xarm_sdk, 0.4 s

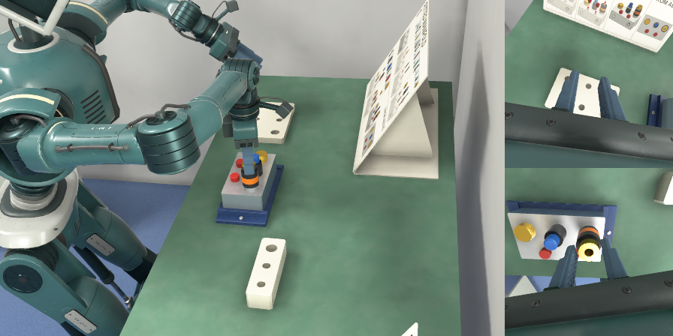R 433 -94 987, 0 0 -100, 2 -100 0, 34. L 469 274 1032, 76 -8 -64, -11 -99 0, 28. Base. Camera 460 -1264 1799, -1 82 -58, 100 -4 -8
right.set_servo_cartesian([433.4, -94.3, 986.9, 180.0, 0.0, 1.0])
right.set_gripper_position(262)
left.set_servo_cartesian([469.1, 274.2, 1031.8, -179.8, -49.9, -6.3])
left.set_gripper_position(216)
base.move(0.0, 0.0, 0.0)

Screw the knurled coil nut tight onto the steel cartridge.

right.set_servo_cartesian([433.6, -94.0, 986.7, 180.0, 0.0, 53.0])
left.set_servo_cartesian([469.2, 274.2, 1031.6, -179.7, -49.9, -6.3])
left.set_gripper_position(213)
